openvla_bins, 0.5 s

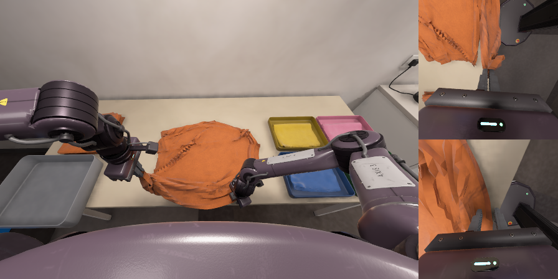R 136 294 744, 1 57 82, 41 75 -52, 28. L -222 105 477, 1 57 82, -6 82 -57, 3. Base. Head 0 55. Camera 794, -1 -57 -82

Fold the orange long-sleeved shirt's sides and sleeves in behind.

128 130 130 128 127 128 57 128 128 128 128 128 128 0 128 128 128 128 128
